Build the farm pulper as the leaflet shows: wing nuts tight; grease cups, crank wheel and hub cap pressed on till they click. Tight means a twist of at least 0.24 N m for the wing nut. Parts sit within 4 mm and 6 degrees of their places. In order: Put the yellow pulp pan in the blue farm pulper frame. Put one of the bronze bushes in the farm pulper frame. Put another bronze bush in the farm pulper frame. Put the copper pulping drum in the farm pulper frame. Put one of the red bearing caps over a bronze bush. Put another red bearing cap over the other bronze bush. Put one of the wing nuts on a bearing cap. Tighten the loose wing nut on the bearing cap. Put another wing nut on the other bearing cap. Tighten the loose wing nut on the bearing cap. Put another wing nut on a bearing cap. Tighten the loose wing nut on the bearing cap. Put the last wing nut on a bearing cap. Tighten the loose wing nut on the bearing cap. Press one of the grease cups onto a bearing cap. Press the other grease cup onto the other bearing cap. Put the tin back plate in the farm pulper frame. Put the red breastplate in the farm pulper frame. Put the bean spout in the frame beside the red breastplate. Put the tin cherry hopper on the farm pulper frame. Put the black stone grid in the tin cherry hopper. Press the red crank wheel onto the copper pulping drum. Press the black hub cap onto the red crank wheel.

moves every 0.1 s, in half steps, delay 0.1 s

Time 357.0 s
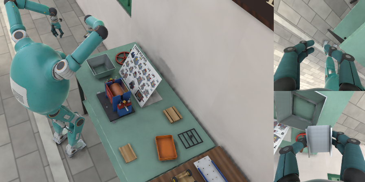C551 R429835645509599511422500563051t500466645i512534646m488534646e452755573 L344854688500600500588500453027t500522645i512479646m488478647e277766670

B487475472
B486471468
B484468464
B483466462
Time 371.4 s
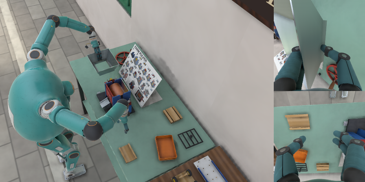C551 R490853461500600500454500589074t500454646i512545647m488545647e456766401 L438855621530576442466566567000t500511644i512496645m488497646e360774630

L544428412493500497500
L545438409
L549454401495500498500t500475485i500520488m500522487
L553466392495502498500
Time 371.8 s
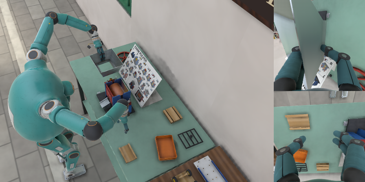C551 R490853461500600500454500589074t500454646i512545647m488545647e456766401 L447839602531573440466568565000t500511644i512496645m488497646e361766627

L554478390495500498500
L554484390495500496500
L552492394495500496500
L550502399495500498500
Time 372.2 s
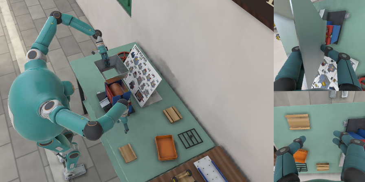C551 R490853461500600500454500589074t500454646i512545647m488545647e456766401 L458834578532572438468570564000t500511644i512496645m488497646e371762622

L541516420
L529528445
L516522474
L505508494
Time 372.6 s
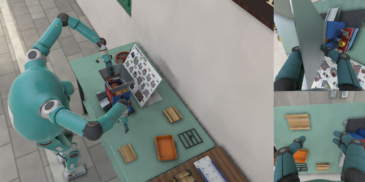C551 R490853461500600500454500589074t500454646i512545647m488545647e456766401 L467837560532571437468571563000t500510644i512496645m488497646e384763616

hold
hold
L506496496491504491500
L510492492484506486500
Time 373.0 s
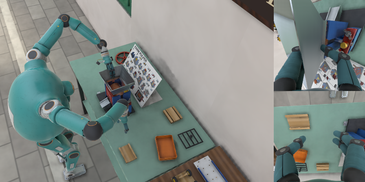C551 R490853461500600500454500589074t500454646i512545647m488545647e456766401 L467838559532571437468571563000t500510644i512496645m488497646e385763616

L506494496487504490500
L503496499
hold
Lt500476486i500521487
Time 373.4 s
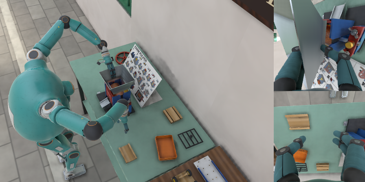C551 R490853461500600500454500589074t500454646i512545647m488545647e456766401 L469837558534564431474577559000t500510644i512496645m488497646e384769619

hold
L499506502
L499514502
L502518501
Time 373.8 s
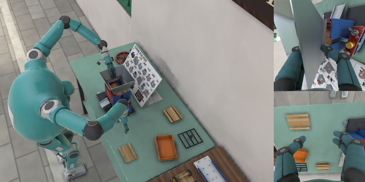C551 R490853461500600500454500589074t500454646i512545647m488545647e456766401 L469838558534564431474577559000t500511644i512496645m488497646e385769619

L502518501
L502512501
L499504502
L498500505
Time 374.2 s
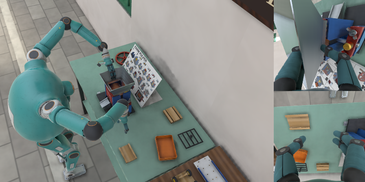C551 R490853461500600500454500589074t500454646i512545647m488545647e456766401 L469842558534564431474577558000t500510644i512496645m488497646e386771619

L496502509500500500500
L498500504505500504500
L501498498510500507500
L503498497511500505500
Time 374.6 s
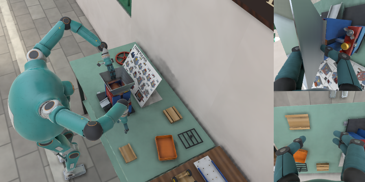C551 R490853461500600500454500589074t500454646i512545647m488545647e456766401 L469842559533566432473576560000t500510644i512496645m488497646e386770619

L503500497507500503500
L503502499504500502500
L501502498
hold
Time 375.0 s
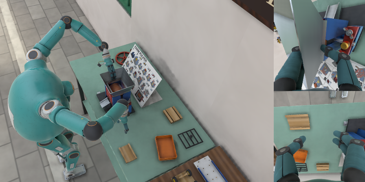C551 R490853461500600500454500589074t500454646i512545647m488545647e456766401 L469843558531571437471570565000t500510643i512496645m488497646e388766615

hold
hold
L500500500500500500500t500482491i500517490m500517491
Lt500494497i500506497m500506497
Lt500501500i500499500m500499500
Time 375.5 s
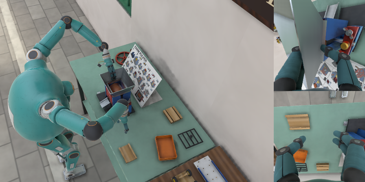C551 R490853461500600500454500589074t500454646i512545647m488545647e456766401 L469843558531572437471570565000t500510644i512496645m488497646e389766615

Lt500502500i500498500m500498500
Lt500503500i500497500m500497500
Lt500504500i500496500m500496500
Lt500514501i500485501m500481500
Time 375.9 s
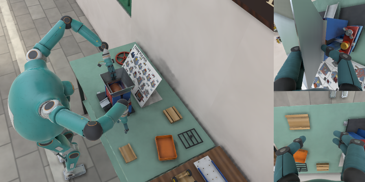C551 R490853461500600500454500589074t500454646i512545647m488545647e456766401 L469843558531571437471570565003t500513644i512493645m488494646e389766615

Lm500483500
L500500500t500508501i500488501m500487500
Lt500500501
hold
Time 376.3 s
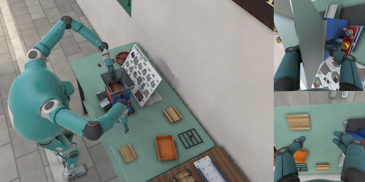C551 R490853461500600500454500589074t500454646i512545647m488545647e456766401 L469843558531571437471570565029t500526645i512480646m488479646e389766615

Lt500499500
hold
hold
R532512492500504500500t500508500i500492500m500492500 L497480507
R563526482500510500500t500512500i500488500m500488500 L491458516e480472500
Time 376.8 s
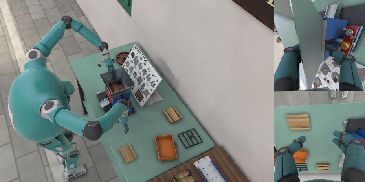C551 R490853461500600500454500589074t500454646i512545647m488545647e456766401 L469843558531571437471570565030t500524645i512478646m488477646e389766615

R586536470500514500500t500512500i500488500m500488500 L487434525
R597540465500518500500t500511500i500488500m500488500 L482420531
R606544464500520500500t500508498i500494499m500494499 L480414535
R611546467499520497500t500503500i500497500m500497500 L479420537
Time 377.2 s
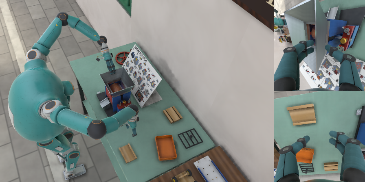C551 R507860455499600500463499593050t500466646i512533647m488533647e461770406 L467830563531571437471570565030t500524645i512478646m488477646e382759616

R609546468499520497500t500507499i500495499m500495499e539542555 L473450541504502502500
R600542468501518498500t500516496i500488497m500488497e536546556 L462484545509502504500
R587534471501514498500t500503500i500497500m500497500 L448518551517504506500
R572528477499510497500t500496501i500502501m500502501 L437538562525504509500
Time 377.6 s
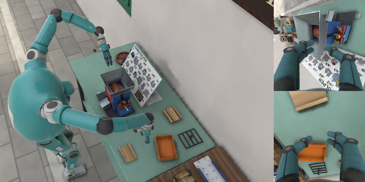C551 R529870448499600500477499597034t500475644i512526646m488526646e470779417 L460819572530574439470568567030t500524645i512478646m488477646e373754618

R542516488 L428550567532506512500e459498512
R515504496 L425554565535506514500e457508518
L424554567536506516500e459514519
L425550569538508517500e461516518
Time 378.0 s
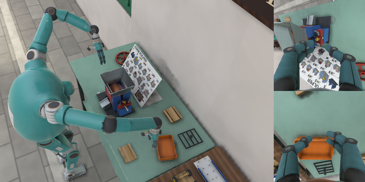C551 R539874445499600500481500598038t500472645i512527646m488527646e474787423 L446830586522587456469549581030t500524645i512478646m488477646e363754621

Rt500499500 L426554572538508517500e467518516
L428558573536508516500e468522517
L430558567535506516500e472522514
L435554561531506514500e473526516
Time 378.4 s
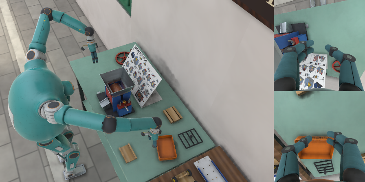C551 R539874445500600500481500598040t500471645i512528647m488528647e473787423 L430841602509598481470521593030t500524645i512478646m488477646e355758625

L445546554524506511500
L457538547516504509500
L474524528508502506500
hold
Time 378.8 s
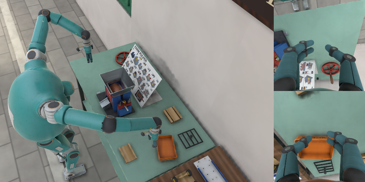C551 R539874445500600500481500598040t500471645i512528647m488528647e473787423 L417852615501600498472502596030t500524645i512478646m488477646e350763627

L499500502502500501500
hold
hold
B502498502
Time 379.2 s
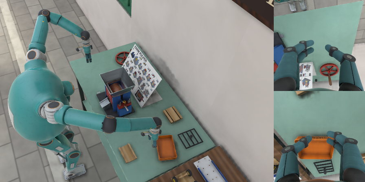C551 R539874445500600500481500598040t500471645i512528647m488528647e473787423 L416853616500600500473500596030t500524645i512478646m488477646e349763627

B506493505
B510487508
B514482511
B518477514
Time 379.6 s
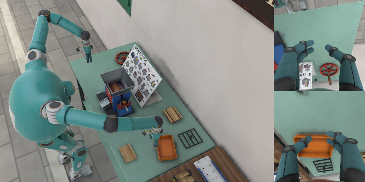C551 R543873446500600500480500598040t500471645i512528647m488528647e478787423 L417853616500600500471500596030t500524645i512478646m488477646e351763626

B522473516
B524470518
L503500499 B526467520
B528465522
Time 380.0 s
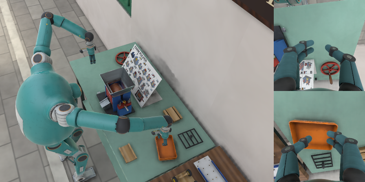C551 R558874448500600500475500597040t500471645i512528647m488528647e494787422 L425853612500600500467500594030t500524645i512478646m488477646e358763619

B529464523
B530464523
B529464523
B528465522
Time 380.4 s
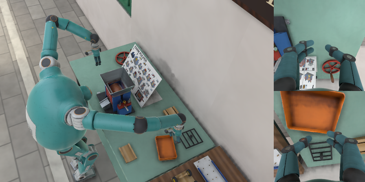C551 R579874453500600500469500595040t500471645i512528647m488528647e516787423 L435853607500600500461500592030t500524645i512478646m488477646e367763610

B527467521
B525469519
B522472517
B519476515
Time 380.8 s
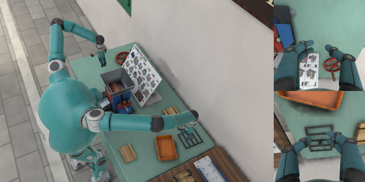C551 R598874459500600500463500593040t500471645i512528647m488528647e537787426 L445853604500600500455500589030t500524645i512478646m488477646e377763603

B516481512
B512486509
B508490506
hold
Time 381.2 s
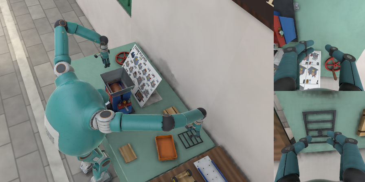C551 R610874463500600500460500591040t500471645i512528647m488528647e550787428 L451853603500600500452500587030t500524645i512478646m488477646e383763599

hold
hold
hold
hold
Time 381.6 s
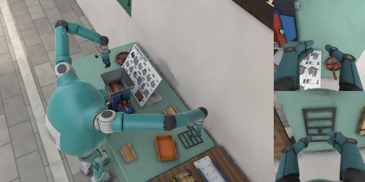C551 R610874464500600500459500591040t500471645i512528647m488528647e552787428 L451853602500600500451500587030t500524645i512478646m488477646e384763598

hold
hold
hold
R493514501500502500500
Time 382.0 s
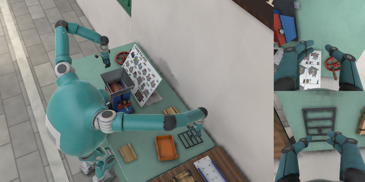C551 R611874464500600500459500591040t500471645i512528647m488528647e552787428 L452853602500600500451500587030t500524645i512478646m488477646e384763598

R489532504
R492552503500502500500
R498560499
R501550498
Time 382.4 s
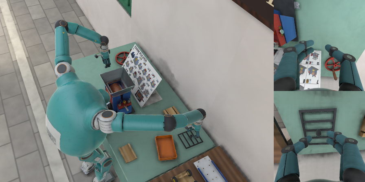C551 R609880465500600500460500592040t500471645i512528647m488528647e552790428 L452853602500600500451500587030t500524645i512478646m488477646e384763598

R501532503
R501514503
R500506500
hold
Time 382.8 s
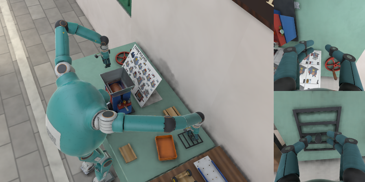C551 R609888465500600500460500592040t500471645i512528647m488528647e552795430 L452853602500600500451500587030t500524645i512478646m488477646e384763598

hold
Rt500504500i500496500m500496500
Ri500495500m500495500
Rt500505500
Rt500504500i500495500m500495500
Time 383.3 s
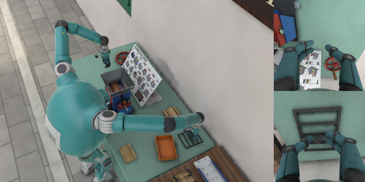C551 R609888464500600500460500592033t500474645i512525647m488524647e552795430 L452853602500600500451500587030t500524645i512478646m488477646e384763598

Rt500504500i500495500m500495500
Rt500504500i500495500m500495500
Rt500504500i500495500m500495500
Rt500504500i500495500m500495500
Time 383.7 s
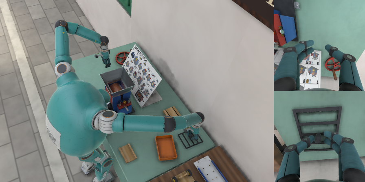C551 R609888464500600500460500592023t500479645i512519647m488519647e552795430 L452853602500600500451500587030t500524645i512478646m488477646e384763598

Rt500504500i500495500m500495500
Rt500504500i500495500m500495500
Rt500499500i500495500m500495500
Ri500495500m500495500
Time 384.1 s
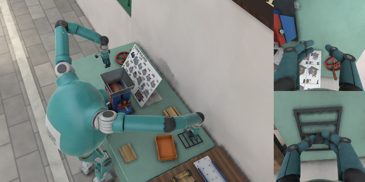C551 R609888464500600500460500592014t500483645i512514647m488514647e552795430 L452853602500600500451500587030t500524645i512478646m488477646e384763598

Ri500495500m500495500
Ri500495500m500495500
Ri500499500m500495500
Rt500501500i500499500m500499500
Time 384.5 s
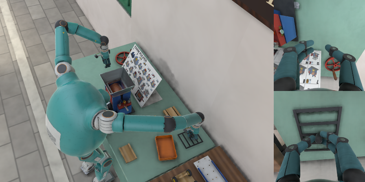C551 R609888465500600500460500592011t500480645i512509647m488508647e552795430 L452853602500600500451500587030t500524645i512478646m488477646e384763598

Rt500505498i500496498m500498498
Rt500509497i500493497m500495497
Rt500507498i500494498m500496498
Rt500507498i500494498m500495498
Rt500508497i500493497m500494498
Rt500509497
R500496500t500510496i500491496m500494497
R499484502
R499468502t500510496m500494497
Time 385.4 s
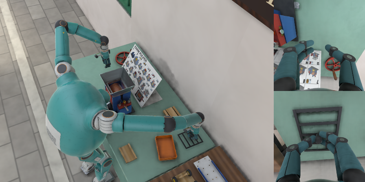C551 R609888464500600500460500592006t500483645i512508646m488505646e552795430 L452853602500600500451500587030t500524645i512478646m488477646e384763598

R500462500e499472497
R500466500t500511496i500490496m500493498
R500480500t500513495i500489495m500492497
R498494499i500488495
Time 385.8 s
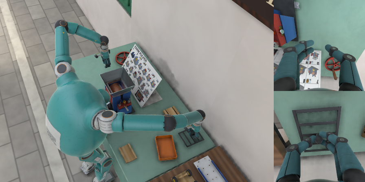C551 R609881465501600500460500592006t500483644i512508646m488505645e552790429 L452853602500600500451500587030t500524645i512478646m488477646e384763598

Rt500513495
hold
R497494501
R479470513
